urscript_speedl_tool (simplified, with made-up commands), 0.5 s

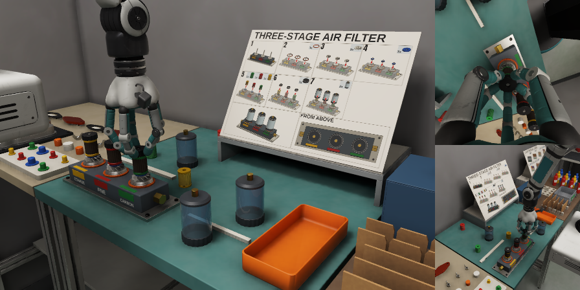R -170 263 739, 0 100 0, -86 0 50, 30, tips 0 -23 147, 22 -7 146, 14 19 146, -13 19 146, -22 -7 146. Base. Camera 391, -1 33 94, 100 3 0

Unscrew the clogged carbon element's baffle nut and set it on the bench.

speedl(in_tool([0.000, 0.002, -0.002, 0.00, 0.00, -1.92]), a=5)
rq_move(229)
set_thumb([0.000, 0.000, 0.000])
set_index([0.000, 0.000, 0.000])
set_middle([0.000, 0.000, 0.000])
set_ring([0.000, 0.000, 0.000])
set_little([0.000, 0.000, 0.000])
set_base([0.000, 0.000, 0.000])
